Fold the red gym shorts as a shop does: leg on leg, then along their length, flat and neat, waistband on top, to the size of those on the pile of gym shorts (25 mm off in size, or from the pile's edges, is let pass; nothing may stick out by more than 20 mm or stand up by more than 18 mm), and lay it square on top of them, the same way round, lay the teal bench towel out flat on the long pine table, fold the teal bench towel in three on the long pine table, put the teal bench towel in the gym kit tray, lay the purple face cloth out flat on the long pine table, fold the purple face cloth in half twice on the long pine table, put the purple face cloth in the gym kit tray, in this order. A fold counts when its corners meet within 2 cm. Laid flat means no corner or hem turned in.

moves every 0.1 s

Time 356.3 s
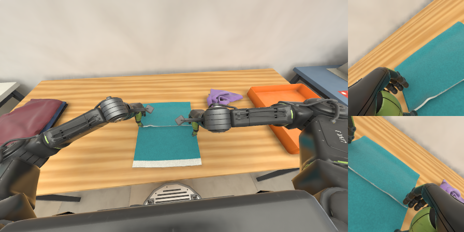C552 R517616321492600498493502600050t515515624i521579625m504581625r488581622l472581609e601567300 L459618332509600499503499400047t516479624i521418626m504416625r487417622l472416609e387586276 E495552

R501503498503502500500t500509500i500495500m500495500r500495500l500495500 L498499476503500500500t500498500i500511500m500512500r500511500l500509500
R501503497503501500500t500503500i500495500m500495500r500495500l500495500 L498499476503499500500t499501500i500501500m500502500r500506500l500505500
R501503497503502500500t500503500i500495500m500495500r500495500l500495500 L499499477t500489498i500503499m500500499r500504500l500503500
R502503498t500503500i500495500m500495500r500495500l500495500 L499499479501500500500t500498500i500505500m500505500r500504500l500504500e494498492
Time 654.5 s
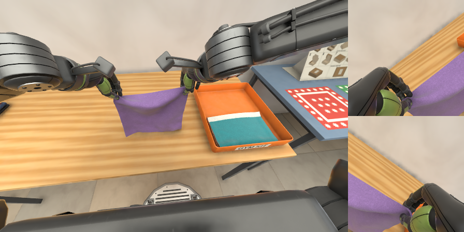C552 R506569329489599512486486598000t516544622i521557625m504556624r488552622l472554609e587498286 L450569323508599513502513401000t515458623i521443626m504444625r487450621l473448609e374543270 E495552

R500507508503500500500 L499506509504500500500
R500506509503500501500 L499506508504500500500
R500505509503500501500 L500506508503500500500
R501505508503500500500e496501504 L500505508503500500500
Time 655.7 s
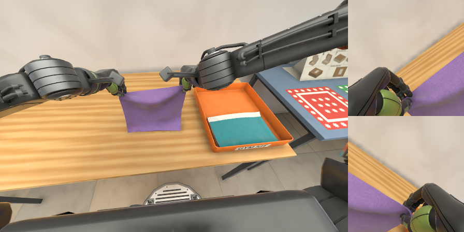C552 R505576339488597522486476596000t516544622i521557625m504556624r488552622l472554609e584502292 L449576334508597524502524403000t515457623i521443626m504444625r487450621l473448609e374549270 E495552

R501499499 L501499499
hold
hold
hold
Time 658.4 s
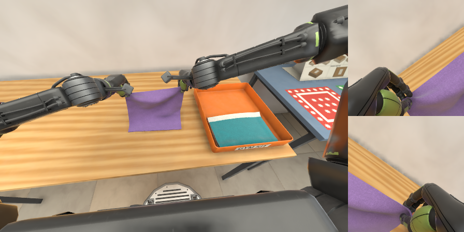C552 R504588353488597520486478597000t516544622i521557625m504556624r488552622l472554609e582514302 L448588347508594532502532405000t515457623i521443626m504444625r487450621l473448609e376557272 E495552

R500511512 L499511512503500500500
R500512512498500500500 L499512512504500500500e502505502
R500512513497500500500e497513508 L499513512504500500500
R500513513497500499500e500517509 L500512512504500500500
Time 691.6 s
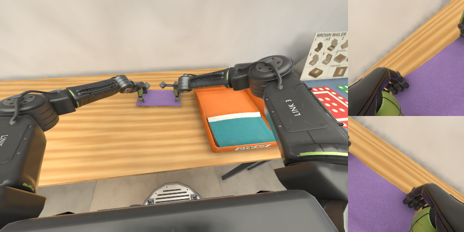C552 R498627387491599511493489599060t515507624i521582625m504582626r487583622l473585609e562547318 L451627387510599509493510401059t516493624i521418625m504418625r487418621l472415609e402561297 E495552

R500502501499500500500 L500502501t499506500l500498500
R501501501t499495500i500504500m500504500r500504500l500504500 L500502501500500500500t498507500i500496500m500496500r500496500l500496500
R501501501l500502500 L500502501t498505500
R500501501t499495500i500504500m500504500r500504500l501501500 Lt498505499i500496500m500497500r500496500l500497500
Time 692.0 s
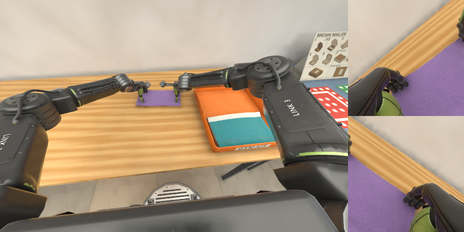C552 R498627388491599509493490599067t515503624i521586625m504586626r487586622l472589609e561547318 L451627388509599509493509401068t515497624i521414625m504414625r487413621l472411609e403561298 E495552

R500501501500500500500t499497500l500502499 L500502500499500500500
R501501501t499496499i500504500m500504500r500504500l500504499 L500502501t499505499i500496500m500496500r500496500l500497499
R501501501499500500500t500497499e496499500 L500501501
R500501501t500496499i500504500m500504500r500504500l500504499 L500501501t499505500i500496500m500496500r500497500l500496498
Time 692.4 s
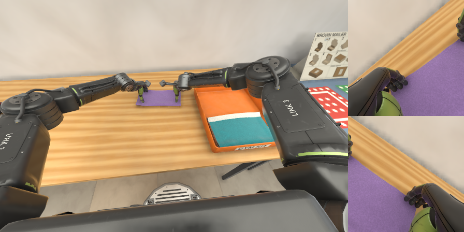C552 R498628389491599508493491599075t515500624i521590625m504589626r487590622l472592608e560547318 L451627389510599507493508401075t515500624i521410625m504410625r487409622l472408608e404561298 E495552

R500501501 L500501501r500498500
R500501501t500496500i500504500m500504500r500504500l500503499 L500501501t499505500i500496500m500496500r500496500l500497499
R501500501 L500501501500500501500i500498500
R501500501500499500500t500496501i500503500m500504500r500504500l500504498 Lt499505500i500497500m500496500r500496500l499494498
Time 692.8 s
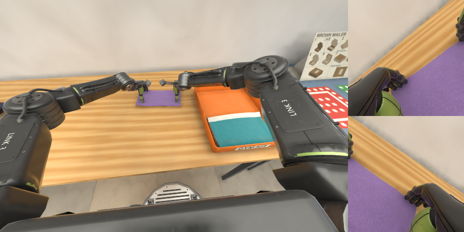C552 R498628390491599508493492599082t515497624i521594625m504594626r487594622l472595607e559547318 L451627390509599507493508401082t515504624i521406625m504406625r487406622l472406608e405561299 E495552

R500500501l500502499 L499501500499500500500
R500500501500500500500t499496500i500504500m500504500r500504500l500503499 L499501501t500504500i500496500m500496501r500496500l500496498
R500501501 L500501501m500497500
R501501501500500500500t500495499i499504500m500504500r500504500l499505498 L500501501t499504499i500496500m500496500r500496500l500496498
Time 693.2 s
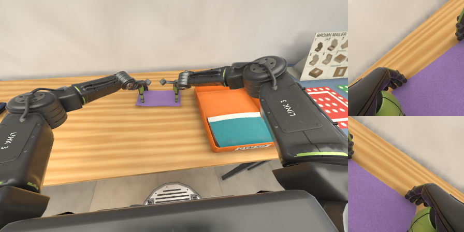C552 R498628391491599507493492599089t515494624i522598625m504598626r487598622l472597606e559548318 L451627391509599506493507400090t515507624i521402625m504402626r487402622l472404606e406561300 E495552

R501501501 L500501501
R501501501500500500500 Lt499502499
R500500500t499499500 L500501500
Lt500499500
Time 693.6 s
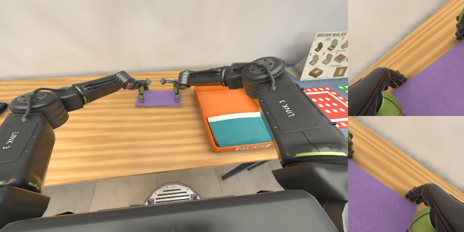C552 R498628392491599506493493599095t515490624i521600625m504600626r487601622l472600605e558548318 L451627392509599506493507400096t515510623i521400625m504400625r487399622l472402606e407562300 E495552

Rt499501500 Lt500498501
Lt500497501
Rt500501500 L500500498t500496501
R501500498501500500500t500505502i500498501m500499500r500494500l500496502 L500500497501500500500t500496501
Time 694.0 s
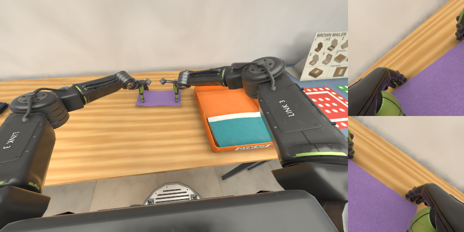C552 R498628392491599506493493599095t515491624i521600625m504600626r487601622l472600605e558548318 L451627392509599506493507400095t515510624i521400625m504400625r487399622l472402605e407562300 E495552

R501500496502500500500t500509502i500496501m500498500e503503500 L500499496502500500500t500495501
R501499494503500500500t500507502e507505499 L500499495503500500500e496498499
R500499493504500500500t500508501i500497500e508505499 L500499494504500500500t500496501
R500500493504500500500t500507501i500498500m500499500e507504499 L500498493504500500500
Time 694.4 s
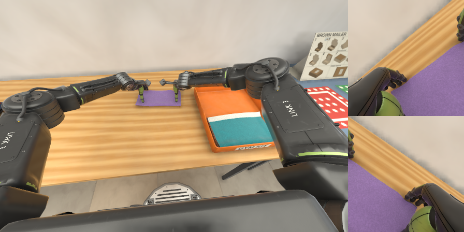C552 R498627390491599510492489599085t514498626i521596626m504598626r487595622l472596607e561549318 L451626390509599509493510401091t515506624i521400625m504400625r487399622l472401605e405560299 E495552

R501500492503500500500t501505501 L500499492503500500500
R501501490t501502500r500499500 L500500491503500500500
R500501488502500500500t501499500i500501500l500499500 L499500489t500502500
R500501486t501495499 L499500486501500500500
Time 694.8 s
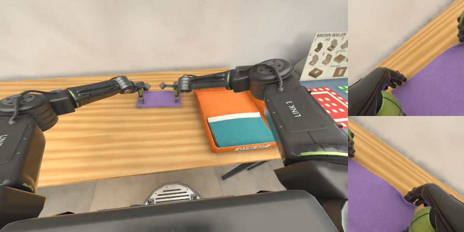C552 R498627386490599513492486599078t515504626i520595626m504598626r487594622l472595607e564549318 L451627387510599513493514401088t515503625i521400625m504400625r487399622l472401605e401561296 E495552

R500501485t500493499r500499500 L500500485501500500500t500504499
R500501485501500500500i500501500 L500500485502500500500
R500501484t500494499i500501499m500501500 L500500484t500504499
R501501484502500500500e505499499 L500500483501500500500t500504499
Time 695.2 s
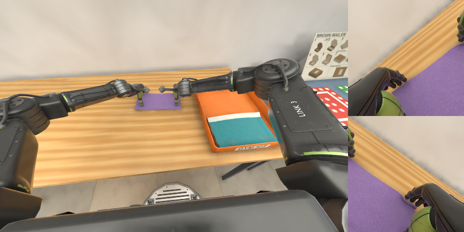C552 R498627381490599514492485599082t515500626i521597626m504598626r487594622l472595607e567549317 L451626381510598515493515401090t515505625i521400625m504400625r487399622l472401605e396561293 E495552

R500502484t500495499e504499499 L500500483501500500500t500504499
R500502484i500501500e504500499 L500500484
R500502484e504500499 L500500485
R501502484 L500500485
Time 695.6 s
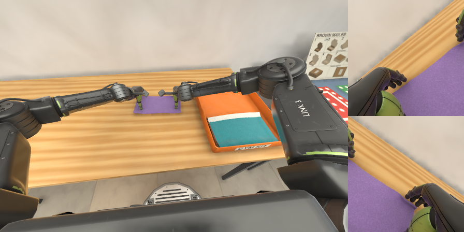C552 R497626375490598515492484598085t515499626i521598626m504599626r487594622l472595607e569547317 L451626375510598515493516402092t515507624i521400625m504400625r487399622l472401605e392561290 E495552

R501502485 L500500485
R501502485 L500500486501500500500t501502499
R500502485 L499500486
R500502486 L500500486
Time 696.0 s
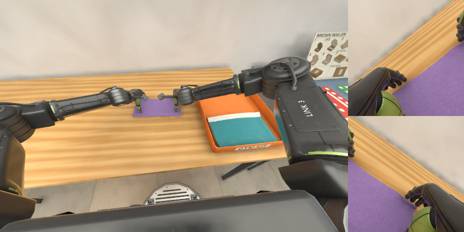C552 R497626369490598515492484598085t515499626i521598626m504599626r487594622l472595607e570547316 L451626369510598516493517402092t515507624i521400625m504400625r487399622l472401605e389562287 E495552

R500502486 L500501487t500501500
R501502487 L500501487
R501502487 L500500488e495497496
R500502488e500501500 L500500489
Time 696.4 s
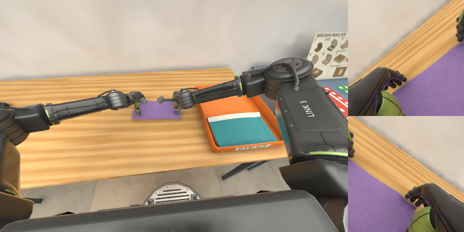C552 R497626365490598515492484598085t515499626i521598626m504599626r487594622l472595607e572547316 L451626364510598516494517402092t515506624i521400625m504400625r487399622l472401605e386562285 E495552

R500502489e500499500 L500500489
R500502490e500499500 L500500490
R501502491 L500501491
R501502494
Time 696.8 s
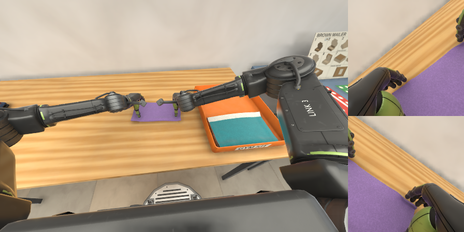C552 R497626361490598515492484598085t515498626i521598626m504599626r487594622l472595607e572546316 L451626361510598516494517402092t515506624i521400625m504400625r487399622l472401605e385561284 E495552

Rt500496499
hold
hold
R500501498499500500500 L501500499499500500500
R500500498498500500500 L501499499498500500500
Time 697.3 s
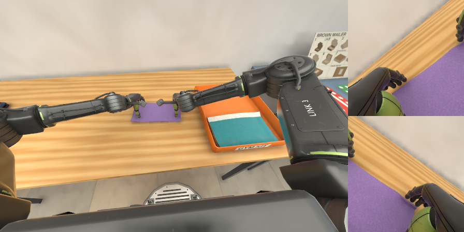C552 R497626361490598514492485599086t515497625i521598626m504599626r487594622l472595607e572546316 L451626360510598515494516401092t515506624i521400625m504400625r487399622l472401605e385561284 E495552

R500499499498500500500 L501498500497500500500
R501498500497500500500 L501497501497500500500
R501497501496500500500 L501497501496500501500
R501496502496500500500 L500496501496500501500
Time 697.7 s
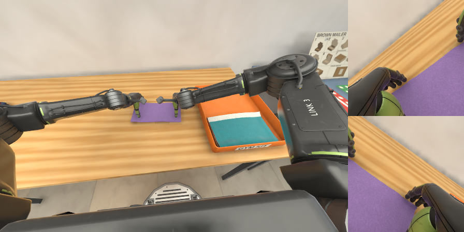C552 R497626361490599509492490599088t515495625i521598626m504599626r487594622l472595607e572545316 L451626360509599510494510401093t515508624i521400625m504400625r487399622l472401605e386559285 E495552

R500495503 L500496503497500500500t500499500
R500495506499500500500 L501496506498500500500
R500495509499500500500t500499500i500502500m500502500r500507500l500506498 L501496509
R501495512 L501495512499500500500
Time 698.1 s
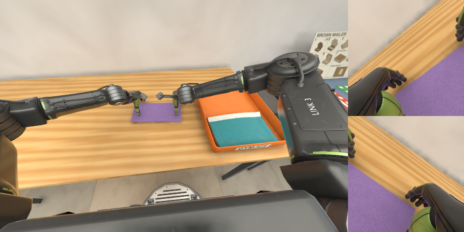C552 R497624363491599506492493599089t515494625i521598626m504599626r487595622l472596606e571544316 L451624363509599506493507400092t515507624i521400625m504400625r487399622l472401605e388558287 E495552

R501494511499500500500m500501500 L501494511
R501492508 L501492508
R501487506e497492500 L500487506
R501483504r500499500l500499500e499489499 L500482504t500499500i500501500m500501500r500501500
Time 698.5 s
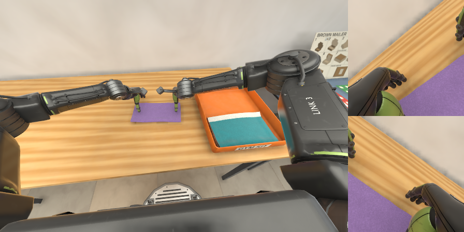C552 R497621367491599505492494600092t515494625i521600626m504600626r487600622l472600604e571542316 L451621367509599505494506400092t515506624i521400625m504400625r487399622l472401605e390556288 E495552

R501480502501499500500t500504501i500498501m500499500e501488498 L501480502501501500500
R501480500501498500500t500504500i500496500m500496500r500496500 L500480500t500496500i500504500m500504500r500504500l500502501
R503482500500494501500l500498501 L496481499500502499500t500493501i500502500m500502500
R504483499500491501500i500499499m500496500r500496500l500495503 L492482497499504499500t500495500i500504500m500505500r500504500l500504502
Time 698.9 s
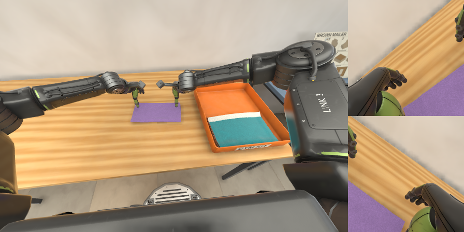C552 R498614368490599505488494599084t515498625i521596626m504597626r487597622l472599605e573537314 L450613368510599506492507401085t515503624i521403626m504403625r487402622l472403606e388553288 E495552

R506484498500490501500t500502499i500498499m500496500r500496500 L487484495499505499500t500498500i499500500m500501500r500504500
R507484497500490500500t500503500i500497500m500495500r500496500l501494503 L484485494500504498500t500494500i500503500m500502500r500506500l500504502
R508485497499490500500t500504500i500496500m500495500r500496500l501497501e507496497 L480486493500504498500t500496500i500504500m500505500e486492485
R509487496499490501500t500505500i500495500m500495500r500496500l500496502e513492493 L478487491499504499500t500495500r500505500l500504502
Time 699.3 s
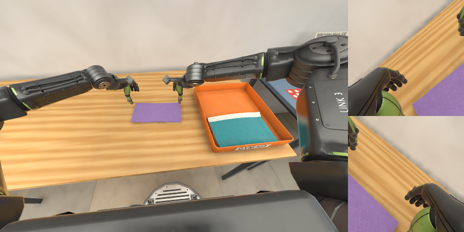C552 R500607368490599503473494596077t515500625i521593626m504592626r487593622l473592608e579534312 L443607366512599504485506401076t515497625i521406626m504406625r487408622l472407608e383550282 E495552

R510488496499491501500m500496500r500496500 L477488491499504499500t500497500i500504500m500505500r500504500
R510489495500492501500t500504500i500496500m500495500r500495500l500496501 L477489490499503499500t500496500i500504500m500505500r500505500l500504501
R509490495500493501500t500504500i500495500r500496500 L478490490500503499500i500504500m500505500
R508491495500494500500t500502500i500499500m500499500 L481491491500502499500i500504500
